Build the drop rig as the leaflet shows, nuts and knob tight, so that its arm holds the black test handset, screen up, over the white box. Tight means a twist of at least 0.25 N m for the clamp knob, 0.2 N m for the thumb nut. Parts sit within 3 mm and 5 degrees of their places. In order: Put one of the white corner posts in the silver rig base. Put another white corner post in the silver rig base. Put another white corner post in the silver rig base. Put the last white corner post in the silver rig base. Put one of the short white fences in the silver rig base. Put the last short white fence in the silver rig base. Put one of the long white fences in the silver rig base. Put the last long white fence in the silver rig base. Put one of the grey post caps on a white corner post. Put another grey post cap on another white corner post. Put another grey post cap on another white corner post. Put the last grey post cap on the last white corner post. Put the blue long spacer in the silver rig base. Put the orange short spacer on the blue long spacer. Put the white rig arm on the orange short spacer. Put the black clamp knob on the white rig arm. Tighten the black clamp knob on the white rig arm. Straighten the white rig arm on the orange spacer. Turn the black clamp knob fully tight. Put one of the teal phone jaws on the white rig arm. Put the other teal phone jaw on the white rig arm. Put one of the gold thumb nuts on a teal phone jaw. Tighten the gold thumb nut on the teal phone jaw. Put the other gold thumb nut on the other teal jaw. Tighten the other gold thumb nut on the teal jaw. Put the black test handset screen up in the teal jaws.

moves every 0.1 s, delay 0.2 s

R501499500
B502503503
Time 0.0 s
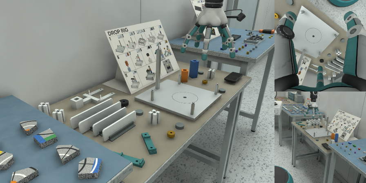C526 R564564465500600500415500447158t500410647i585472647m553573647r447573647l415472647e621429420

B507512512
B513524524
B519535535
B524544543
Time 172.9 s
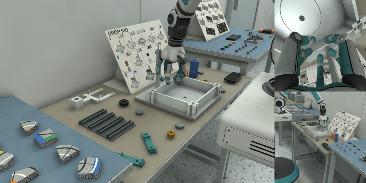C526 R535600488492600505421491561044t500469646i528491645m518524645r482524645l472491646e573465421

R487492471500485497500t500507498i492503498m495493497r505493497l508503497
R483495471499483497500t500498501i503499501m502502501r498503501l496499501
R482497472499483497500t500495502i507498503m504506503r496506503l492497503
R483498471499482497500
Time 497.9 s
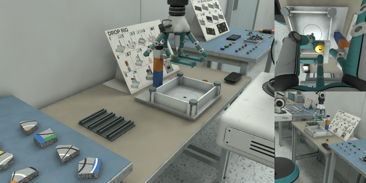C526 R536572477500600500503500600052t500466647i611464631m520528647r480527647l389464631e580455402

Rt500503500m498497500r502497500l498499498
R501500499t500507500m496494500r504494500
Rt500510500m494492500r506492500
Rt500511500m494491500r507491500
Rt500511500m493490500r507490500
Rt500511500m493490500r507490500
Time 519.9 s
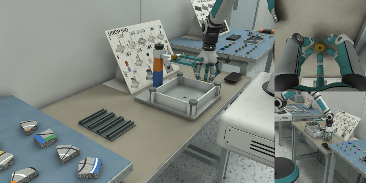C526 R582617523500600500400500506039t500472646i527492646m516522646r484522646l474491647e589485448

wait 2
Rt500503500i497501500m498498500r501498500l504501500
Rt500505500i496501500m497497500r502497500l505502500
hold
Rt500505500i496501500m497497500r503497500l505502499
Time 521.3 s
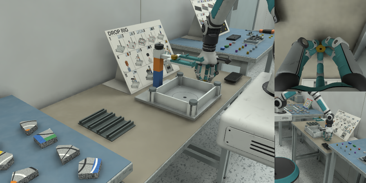C526 R582617524500600500400500506024t500480647i519494647m513517647r489515647l483494647e589486448

Rt500511496i487504494m492489494r506491493l512504494
Ri487504493m492488493r507490493l513504493
hold
Rt500509495r506491494
Rl511504494
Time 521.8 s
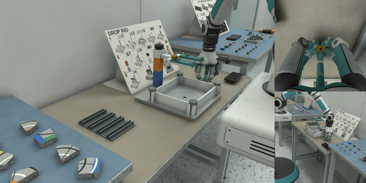C526 R582618524500600500400500506020t500483647i518494646m511516646r490515646l484495646e589486449

R500497499
R500492499
R500484498500499500500
R499475496500496500500
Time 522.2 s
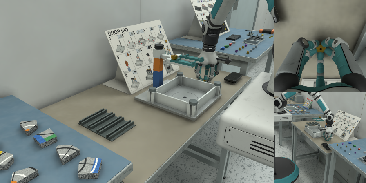C526 R582617524500600500400500506020t500483647i518494646m511516646r490515646l484495646e589486448

R498469495500492500500
R497465495500488500500
R495463493500484500500m493488493r506492495l511505493
R494462491500482500500
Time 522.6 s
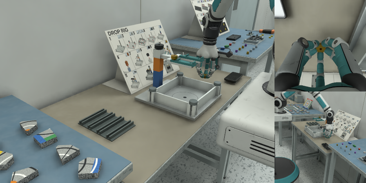C526 R582608523500600500400500499020t500483647i518494646m511516646r490515646l484495646e589480444

R494462490500482500500
R494462492500482500500
R493464493499482500500
R491467492499482500500
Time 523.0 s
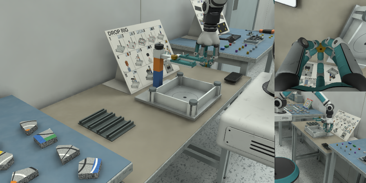C526 R579592520500600501403500474020t500483646i518494646m511516646r490515646l484495646e589472435

R488471490500482500500t500509495r504491495l511505494
R486475487500482500500
R485478485500482500500
R486480486500482500500
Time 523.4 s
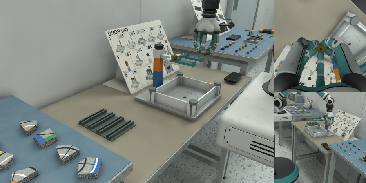C526 R575578516500600501414500449020t500483646i518494646m511516646r490515646l484495646e588466428

R487480486500482500500
R487479486500482500500
R485479485500482500500
R484482485499482500500
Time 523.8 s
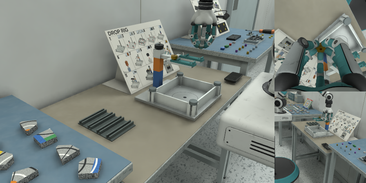C526 R569569510500600501431501427020t500483646i518495646m511516646r490515646l484495646e586462420

R483486485499481500500
R483491485500482500500t500510495i488505493m494487493r505492496
R482495484500482500500
R482498483500482501500
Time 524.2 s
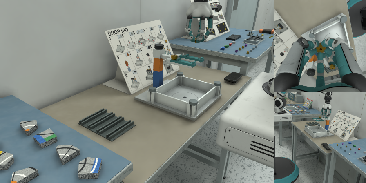C526 R562562504500600500454500411020t500483646i518495646m511516646r490515646l484495646e585459414

R481500483500482501500
R481501482500482500500
R482502483500483500500
R486504486499486500500
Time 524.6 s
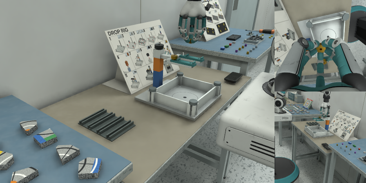C526 R554561497500600501480501402021t500483646i518495646m511516647r490515646l484496646e584457409

R491506491499490500500
R496510495500495501500
R499510498500498501500
R500507499
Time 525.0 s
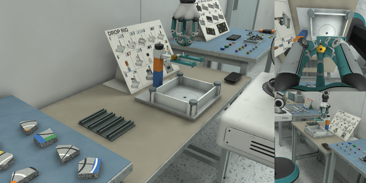C526 R547563492500600500501500400021t500483646i518495646m511516647r490515646l484496646e582456407

R500504500
hold
hold
hold
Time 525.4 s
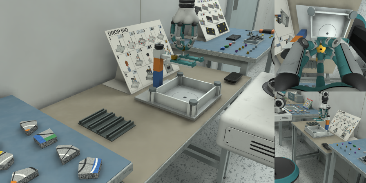C526 R546567491500600500503500400021t500483646i518495646m511516647r490515646l484496646e582457408

Rm493486492
hold
R502499500
hold
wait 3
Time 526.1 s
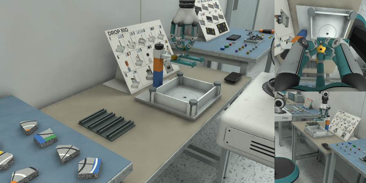C526 R547567491500600500503500400020t500483646i518495646m511516647r490515646l484496646e582457408

R500501500
R501502500
R501502500
R501502499
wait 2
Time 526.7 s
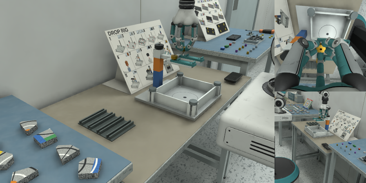C526 R547568492500600500503500400020t500483646i518495646m511516647r490515646l484496646e582457409

hold
R501500499
R501501498
R501502499l511506494
R501502500
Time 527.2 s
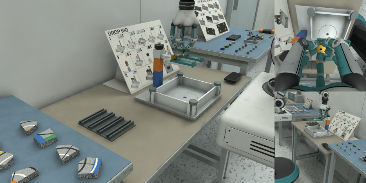C526 R546569491500600500503500400020t500483646i518495646m511516647r490515646l484496646e582457409

R502503499
R501504499
R501504499
hold
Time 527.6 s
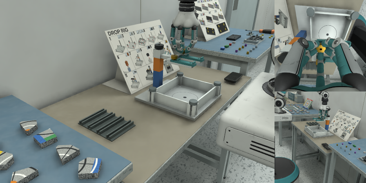C526 R547570491500600500503500400021t500483646i518495646m511516647r490515646l484496646e581457409

R501500499
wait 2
Rm492486491r504492496
R502500499500501500500
R501500499500509500500
R501500499500519500500
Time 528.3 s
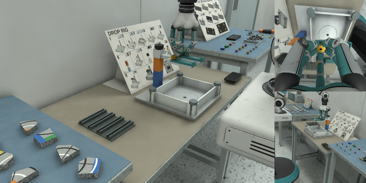C526 R547571491500600500503500400020t500483646i517495646m511516646r490515646l484496646e581458410

R501500499500531500500
R501500499500540500500
R500500499500544500500
R500500499500544500500
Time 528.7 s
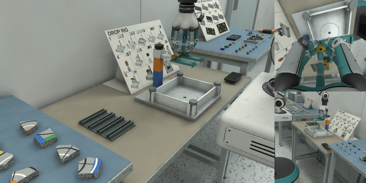C526 R547571491500600500460500408020t500483646i517495646m511516646r490515646l484496646e581458410

R500500499500544500500
R500500499500545500500
R500500499500545500500
R500499499500544500500
